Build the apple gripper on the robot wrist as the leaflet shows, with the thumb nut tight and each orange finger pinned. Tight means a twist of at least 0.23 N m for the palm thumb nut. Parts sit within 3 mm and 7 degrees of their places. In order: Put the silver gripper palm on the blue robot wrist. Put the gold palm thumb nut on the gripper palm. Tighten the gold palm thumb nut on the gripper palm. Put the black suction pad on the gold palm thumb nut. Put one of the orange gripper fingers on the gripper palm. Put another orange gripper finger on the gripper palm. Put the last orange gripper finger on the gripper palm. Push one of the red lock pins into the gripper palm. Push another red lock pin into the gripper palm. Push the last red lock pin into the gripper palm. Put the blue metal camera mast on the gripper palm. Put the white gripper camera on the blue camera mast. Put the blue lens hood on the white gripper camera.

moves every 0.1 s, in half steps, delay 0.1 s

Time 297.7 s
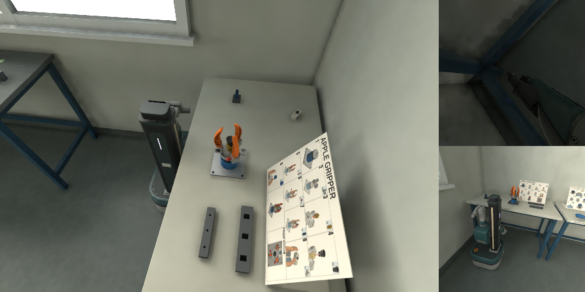C553 R570857506528554580536571440000t564596580i523581605m505584612r487578606l468569591e509848419

R527526484485500481500
R533530481479500476500e501486484
R537534477476498470500e500484482
R537536474471494466500e499484480
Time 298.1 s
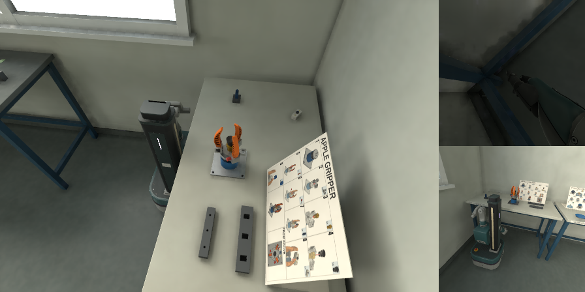C553 R577863503536558573547556432000t564596580i523581605m505584612r487578606l468569591e509845416

R534538471467490465500e496484480
R530536473462484461500e496482480
R524538476459478458500e497480479
R514538481457472459500e497480479
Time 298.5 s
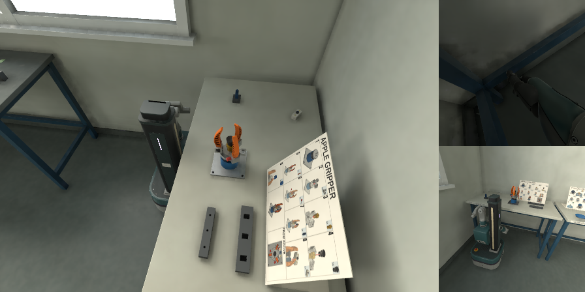C553 R585872496547564561565522427000t564596580i523581605m505584612r487578606l468569591e508841412

R503538484455468460500e497478479
R494540489454462462500
R483544495451456465500
R473548500450454466500
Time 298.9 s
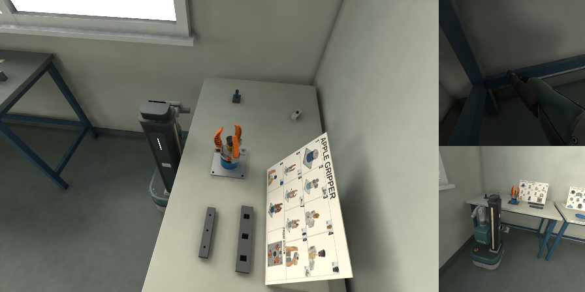C553 R586880493551569552580483443000t564596580i523581605m505584612r487578606l468569591e508837408

R465550503452452470500
R458550502453452474500
R455550500455452479500
R453550498459456482500
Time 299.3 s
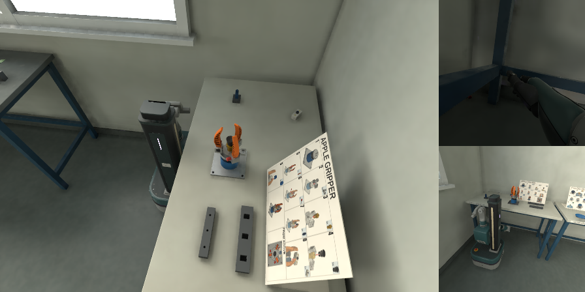C553 R578891493550575543586450487000t564596580i523581605m505584612r487578606l468569591e508833405

R456546498465460485500
R461540495471466487500
R467534495477474490500
R476524494484482494500e498496496
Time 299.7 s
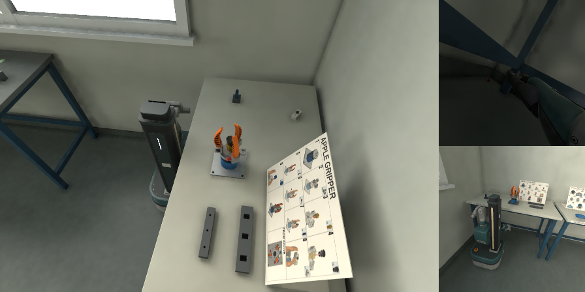C553 R569901492548580536577442527000t564596580i523581605m505584612r487578606l468569591e510829403

R487512496491490498500e497498497
R494504497
hold
R500500500500500500500
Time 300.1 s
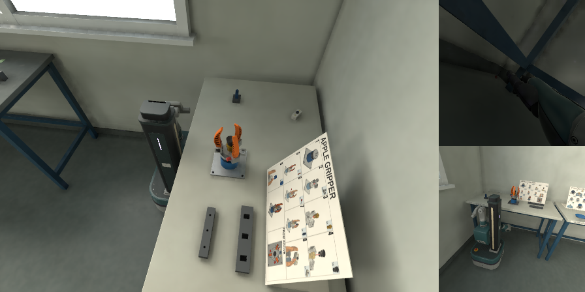C553 R565905491547582534572443538000t564596580i523581605m505584612r487578606l468569591e509828403

hold
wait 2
R511504512500498500500
R521508527501498499500
R531512538500498497500
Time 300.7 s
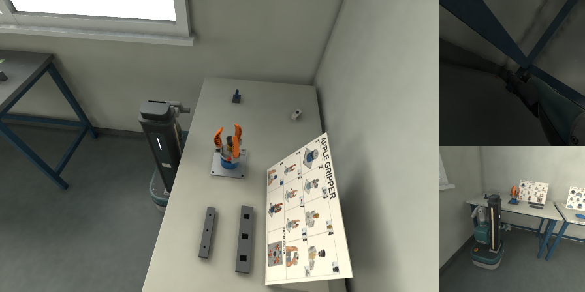C553 R567905493546581535572442539000t564596580i523581605m505584612r487578606l468569591e511830405

R538516545500496497500
R542518549503496497500e531530544
R543518551503496497500
R541516553501496496500
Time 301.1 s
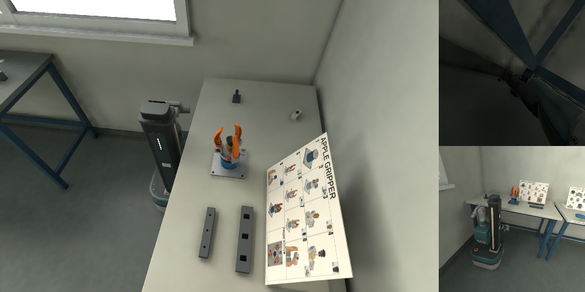C553 R575909503547580537570440540000t564596580i523581605m505584612r487578606l468569591e517836414

R543514551501496496500
R544512547503496497500
R546510544503498497500
R548510543503498497500
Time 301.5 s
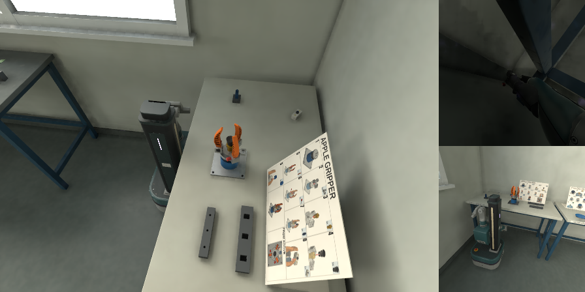C553 R584912513548578539567438541000t564596580i523581605m505584612r487578606l468569591e520841421

R551512542e524516554
R551512542501498496500e526514558
R549512541501498496500e520516558
R542512537501498499500
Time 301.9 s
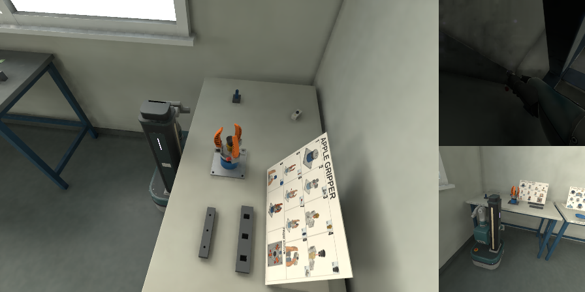C553 R595915522549577541565436541000t564596580i523581605m505584612r487578606l468569591e525845433

R533508532501498499500
R521504521
R513500512
R506500505
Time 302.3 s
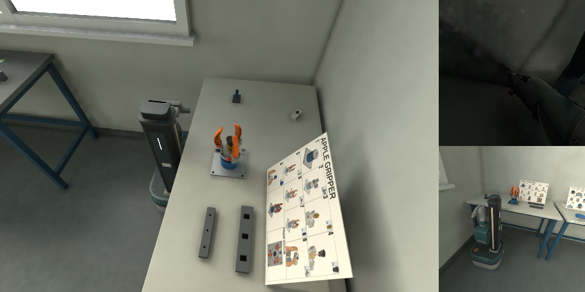C553 R602917529550576543564435541000t564596580i523581605m505584612r487578606l468569591e528848443

hold
hold
R500498500
R504498501
R507498504501500499500
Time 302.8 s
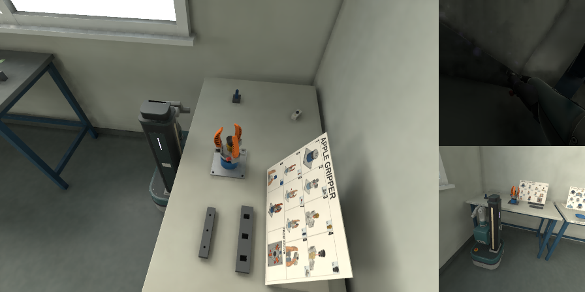C553 R603917530550576542564435541000t564596580i523581605m505584612r487578606l468569591e528848444

R509498505
R509498505
R509498505
R509498505
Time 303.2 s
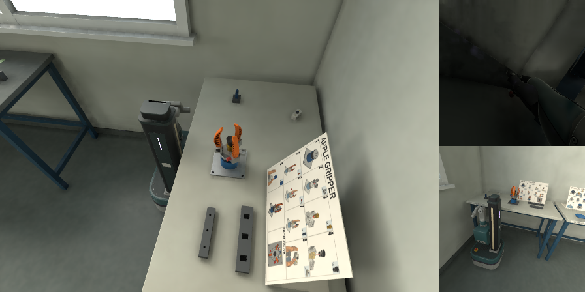C553 R605917531550575543564434541000t564596580i523581605m505584612r487578606l468569591e529848446

R507498507
R507496507499500499500
R509496505
R510498506
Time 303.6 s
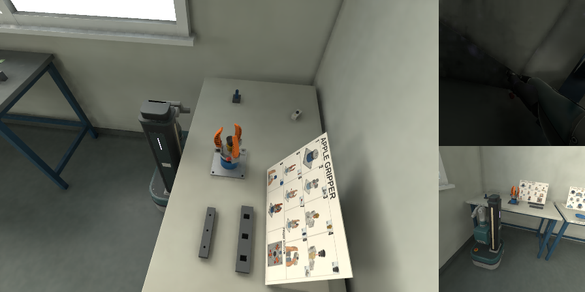C553 R607917532550575542563435541000t564596580i523581605m505584612r487578606l468569591e530848448

R510498506501500499500
R510498506
R509498505
R509498505
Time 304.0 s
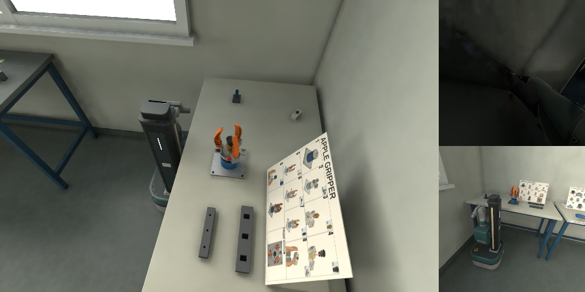C553 R609917534551575543563434541000t564596580i523581605m505584612r487578606l468569591e531848450

R509498505
R509498505
R507498504
R504500504
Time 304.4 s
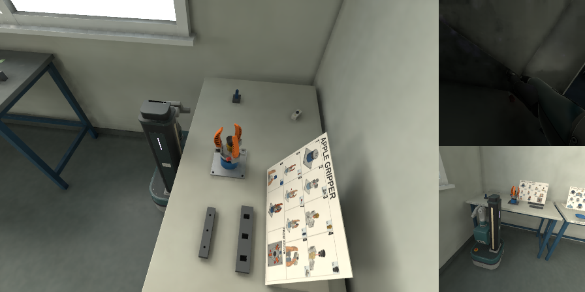C553 R611917535551575543563434541000t564596580i523581605m505584612r487578606l468569591e531848453

R502500504
R503498503
R503498503
R502498504
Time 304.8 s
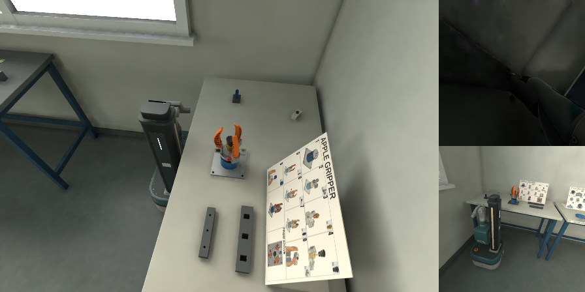C553 R612917535551575543563434541000t564596580i523581605m505584612r487578606l468569591e532848454

R502498504
R502498504
R502498504
R502498504
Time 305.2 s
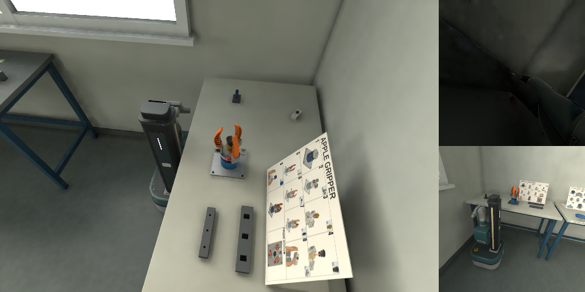C553 R613917536551575543563434541000t564596580i523581605m505584612r487578606l468569591e532848455

R503498503
hold
hold
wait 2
R499500501
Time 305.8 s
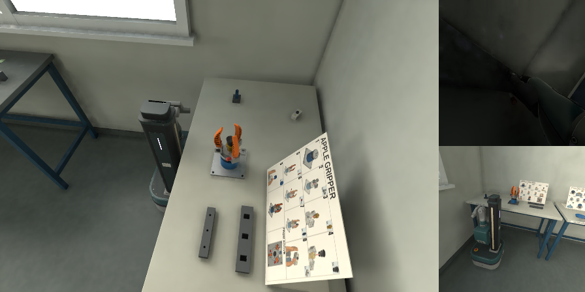C553 R613917537551575543563434541000t564596580i523581605m505584612r487578606l468569591e532848456

R500500503
R502500504
R502500504
R502500504
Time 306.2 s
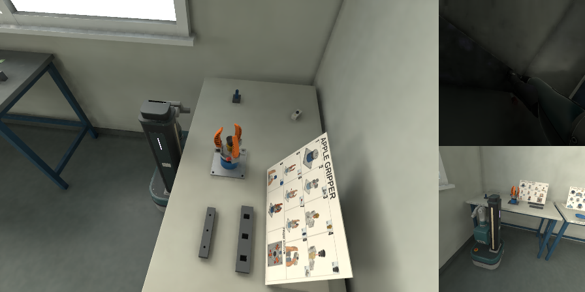C553 R613918537551575543563434541000t564596580i523581605m505584612r487578606l468569591e532848457

R502500504499500501500
R500498500500500500500
R500496500
hold
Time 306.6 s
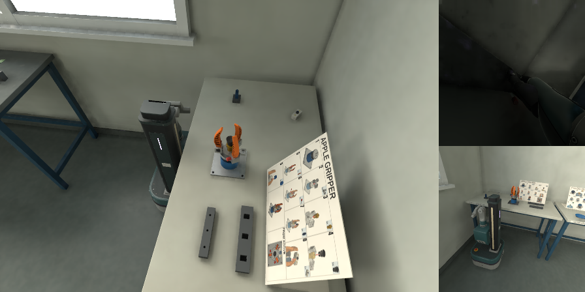C553 R613918537551575543563434541000t564596580i523581605m505584612r487578606l468569591e532848457

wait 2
Rt501499500
R500498503497500500500
R503500503496500502500
R500498500500500500500
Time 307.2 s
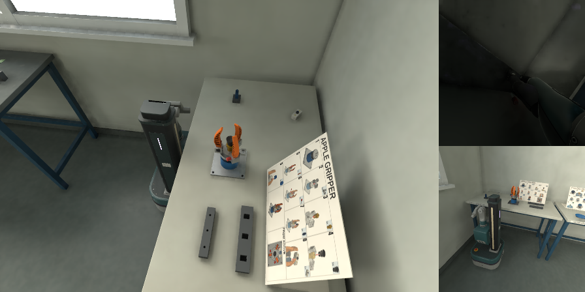C553 R614918537550575543563434542000t564596579i523581605m505584612r487578606l468569591e532848457

R501496501500500500500t501499501
hold
R501498501
hold
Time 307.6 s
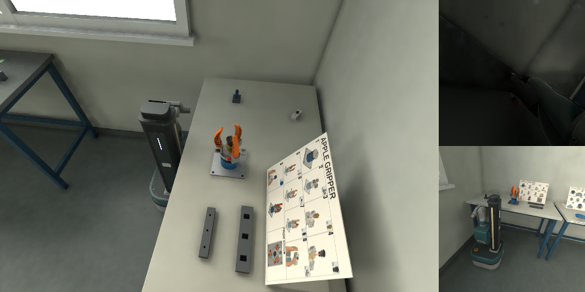C553 R614918537550575543563434542000t564596579i523581605m505584612r487578606l468569591e532848457

hold
R500500500497502500500
R499502499
R499504499496500502500t501499501
R500506500495500503500
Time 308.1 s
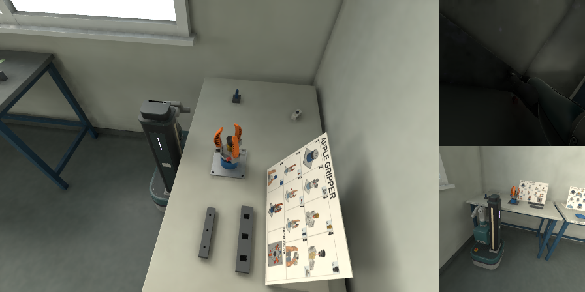C553 R613919537550576542563435542000t564596579i523581605m505584612r487578606l468569591e532848457

R500504500
R499504501496500502500
R499504501495500503500
R500504500
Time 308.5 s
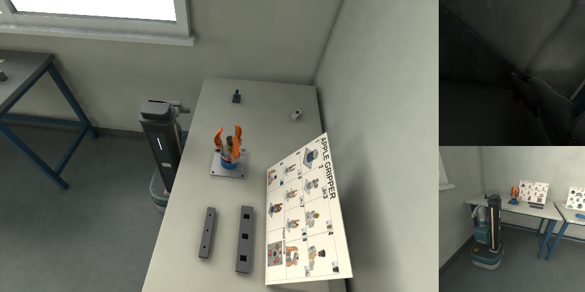C553 R613920537548578540564437544000t563597579i523581605m505584612r487578606l468569591e532848457

Rt502498502
R501502501497500500500t503498502
hold
hold
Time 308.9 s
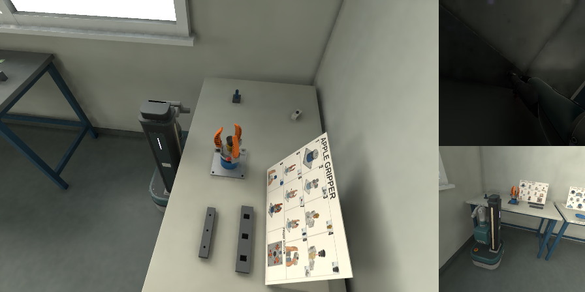C553 R613920537548578540564438544000t563597580i523581605m505584612r487578606l468569591e532848457

Rt506495501
hold
hold
Rt503497501i500499501
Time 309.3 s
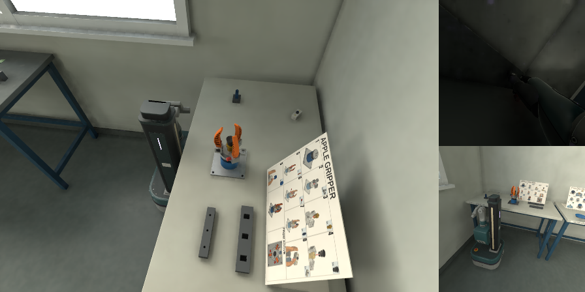C553 R613920537548578540564438544000t564596580i523581605m505584612r487578606l468569591e532848458

hold
R499500501
R497500500t503498501
R496500499t502499501
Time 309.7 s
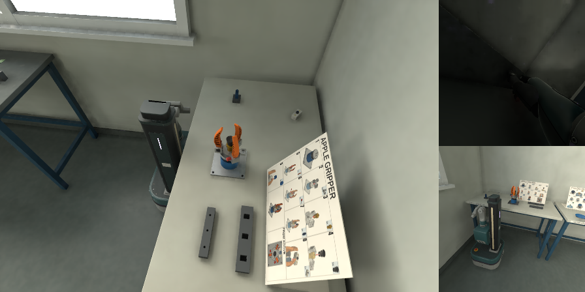C553 R613920537548578540564438545000t563595580i523580605m505584612r487578606l468569591e532848457

R494500497
R494500495t503499501
R494500495497502500500t503498500m500499499
R493500493t501500500i500500499
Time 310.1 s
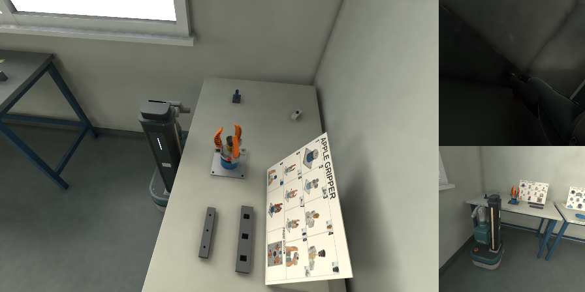C553 R612920536548579539565438545000t566594581i523580605m505585612r487578606l468569591e532848456

R490500494t498501499
R488500492
R488498492499500499500t498501499
R490498491
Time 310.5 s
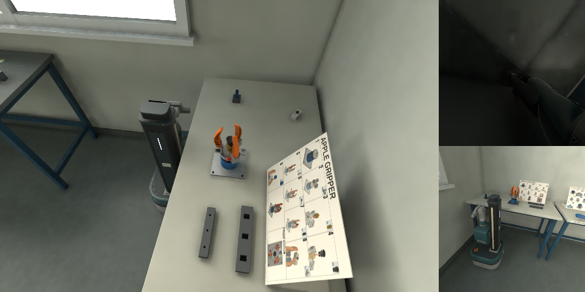C553 R610921535548579538565439545000t564595580i523580605m505585611r487578606l468569591e531849453

R488498492m500498500
R490500491499500501500
R488500492
R490500491
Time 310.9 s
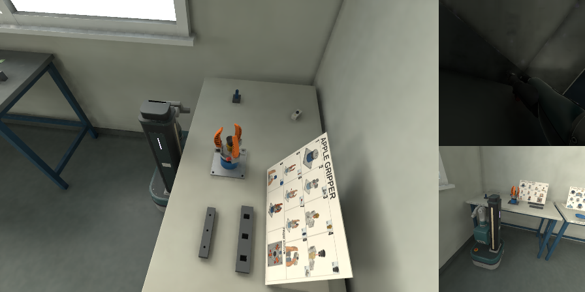C553 R608921533548579537565439546000t564596580i523580604m505584611r487578606l468569591e530849451

R490500491499502499500
R490500491i500500501m500498500
R488500492
R490500494499500501500
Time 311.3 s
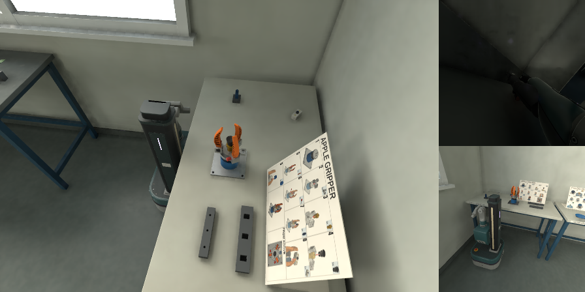C553 R605921531549579536565439545000t564596580i523581605m504585611r487578606l468569591e528849447

R493500496i500499500
hold
hold
R494500495
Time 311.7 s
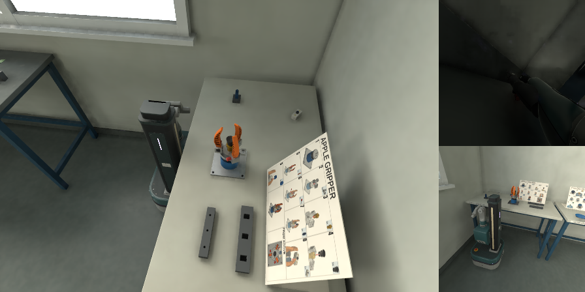C553 R605921530548580536566440546000t564596580i524581605m504585611r487578606l468569591e528849446

R488500489i499498500
R482500487m501498500
R479500484m501498500
R479500484
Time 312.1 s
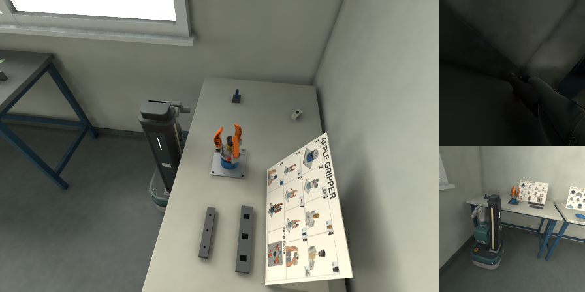C553 R602921528548580536566440546000t564596580i523580605m505584611r487578606l468569591e527848444

R478500486
R478498486
R481496483i500501500m500501500
R481498483500500500500
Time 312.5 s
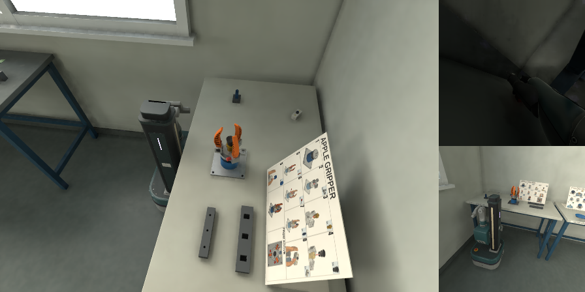C553 R597921524548580536566440546000t564596580i523579605m505583611r487578606l468569591e525848438

R481498483
R481498483499500501500
R479498484
R479498484
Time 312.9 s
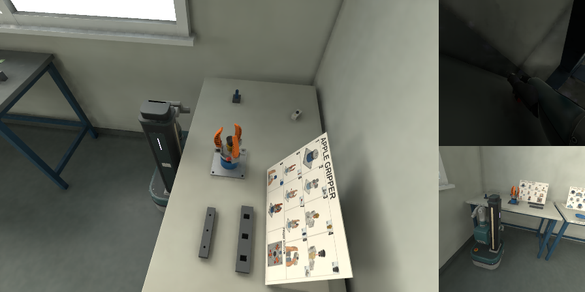C553 R592921520547581535566441546000t564596580i523580605m505584611r487578606l468569591e523847433

R481498483
R481500483
R481500483
R481498483500498500500
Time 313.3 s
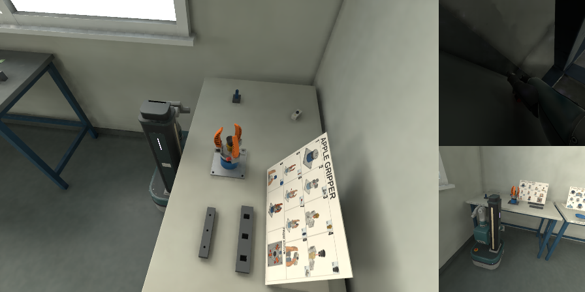C553 R588921517547581535566441546000t564596580i523580605m505584611r487578606l468569591e522846430

R483498483
R481498483
R479498481
R479500481
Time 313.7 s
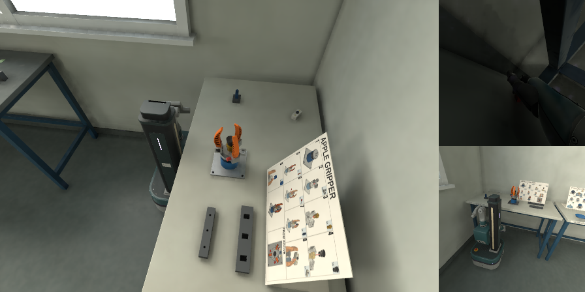C553 R583920513547581536566441547000t564596580i523580605m505584611r487578606l468569591e519844425

R481500483500498500500
R479500481
R482498481
R483498480
